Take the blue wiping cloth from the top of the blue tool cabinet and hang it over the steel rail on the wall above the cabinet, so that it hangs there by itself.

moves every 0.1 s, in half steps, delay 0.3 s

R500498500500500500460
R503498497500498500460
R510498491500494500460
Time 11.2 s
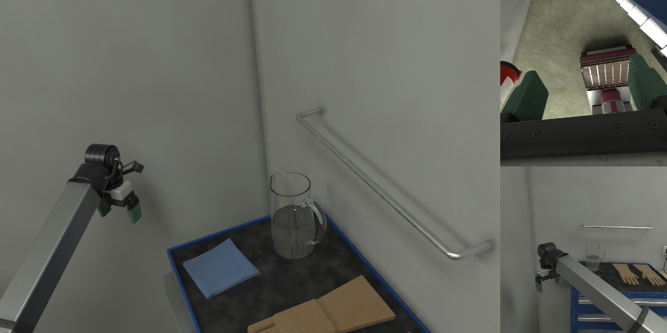C533 R392705513500600500592500461094e384663490

R522498482502488499460
R534498472502480499500
R548498463501472498500
R557498456499468498500
R560498453499464498500
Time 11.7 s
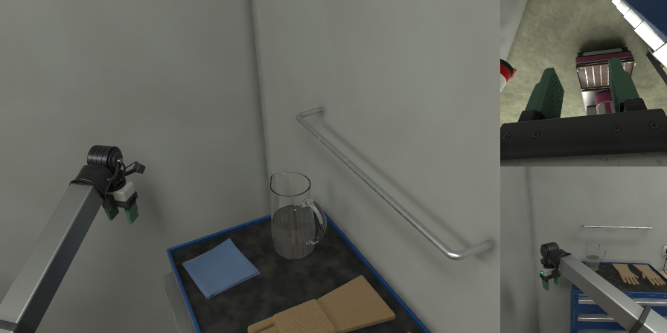C533 R395705510500600501594500467054e386663488

R562498453499464498500
R560498451499464498500
R562498451499464498500
R560498451499464498500
R562498451499466498500
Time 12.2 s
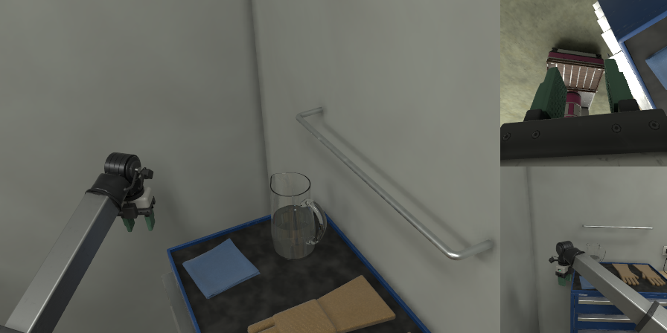C533 R411705498502600501600498499046e399663477

R560498453499466498500
R562498453499464498500
R560500453498464499500
R558504454499464498500
R556512454499474498500
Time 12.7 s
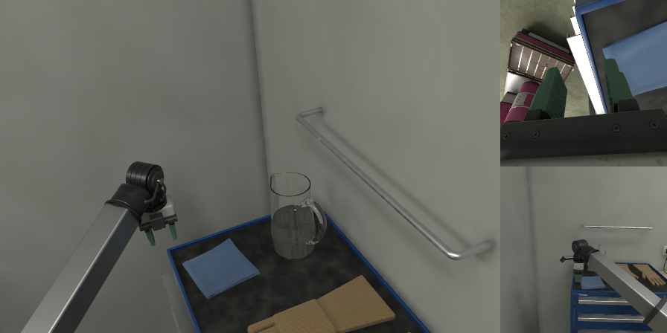C533 R427704485502600502595497532046e413663465

R556518454
R545518466
R529514478500500500500
R513508488
hold
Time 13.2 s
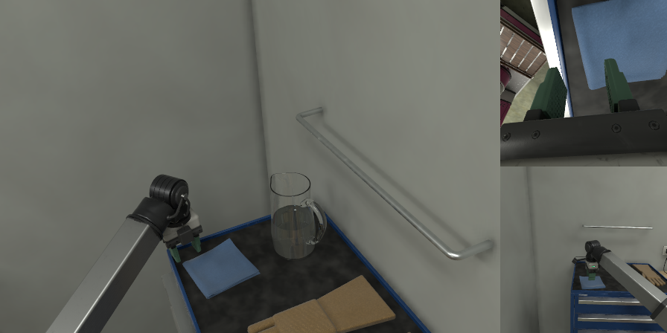C533 R443708473503600502585497552046e427666453

R502498499
hold
hold
hold
hold
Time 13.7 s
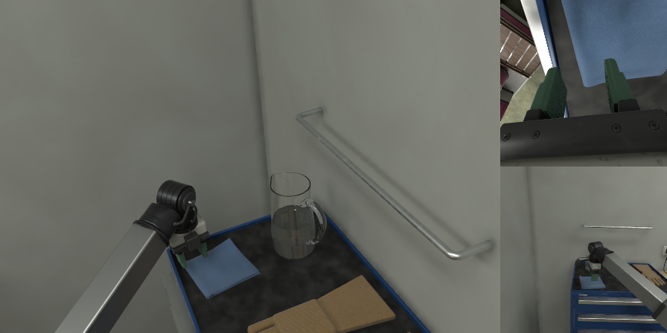C533 R446709471503600502585497552046e431668450

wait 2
R500506500
R502516499
R506532498
R508546498
R506548498
R504542499
R502536499500502500500
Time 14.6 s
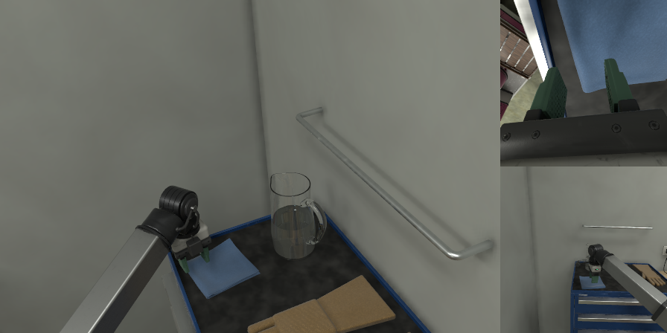C533 R447715470503600502585497552046e432671450

R502530499
R502524499
R500518500
hold
R500508500
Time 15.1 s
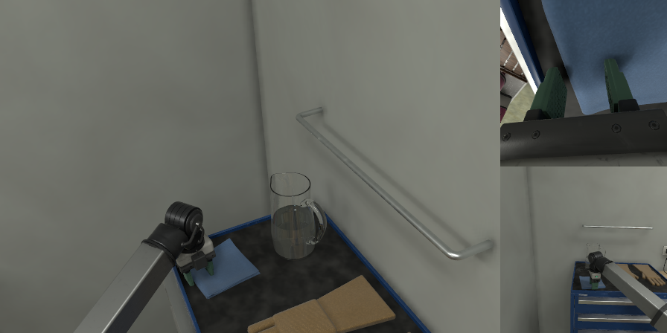C533 R448725470503600502586497551046e433682449

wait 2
R500506500499500502493
R500504500
R500502500
R500502500498500501493
hold
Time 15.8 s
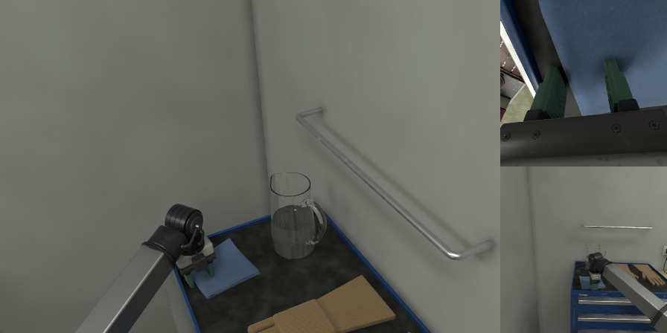C533 R448726470503600502586496551046e432683449

R498504501501500502493
hold
R498502501498498501493
hold
R498504501501500502493
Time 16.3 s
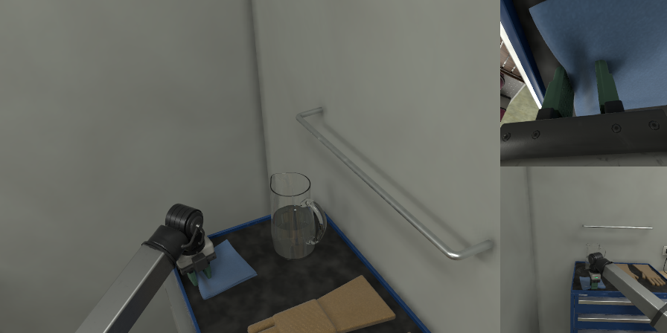C533 R448726470503600502586496551028e433683449

hold
R500504500500500500494
R500504500498500501500
R500504500498500501496
R500502500
